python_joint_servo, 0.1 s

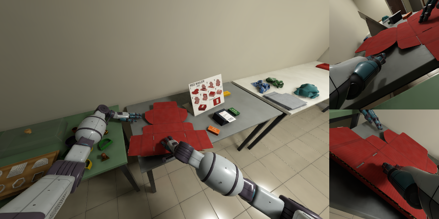R joints 33 36 -54 120 10 -76 49, 510 -51 776, -5 -1 -100, 98 21 -5, 35, tips 72 128 92, 37 177 120, 7 190 125. L joints 49 25 -12 55 73 -73 -76, 796 318 764, 8 -15 -98, -44 88 -17, 36, tips 72 -128 92, 38 -178 119, 6 -190 126. Torso joints 532. Base. Head 0 42. Camera 155 0 1515, 74 0 -67, 0 -100 0
right.servo_j([0.572, 0.621, -0.941, 2.091, 0.178, -1.331, 0.861])
right.gripper.move(0.035)
right.move_thumb(0.072, 0.128, 0.092)
right.move_index(0.037, 0.177, 0.120)
right.move_middle(0.007, 0.190, 0.125)
left.servo_j([0.864, 0.439, -0.209, 0.966, 1.266, -1.279, -1.325])
left.gripper.move(0.036)
left.move_thumb(0.072, -0.128, 0.092)
left.move_index(0.038, -0.178, 0.119)
left.move_middle(0.006, -0.190, 0.126)
torso.move(0.532)
base.move(0.000, 0.000, 0.000)
head.move(-0.002, 0.735)

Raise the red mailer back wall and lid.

right.servo_j([0.594, 0.608, -0.936, 2.058, 0.254, -1.371, 0.842])
right.gripper.move(0.020)
right.move_index(0.038, 0.178, 0.119)
right.move_middle(0.004, 0.177, 0.138)
left.servo_j([0.877, 0.421, -0.219, 0.939, 1.260, -1.271, -1.341])
left.gripper.move(0.035)
left.move_index(0.038, -0.177, 0.120)
left.move_middle(0.006, -0.189, 0.126)
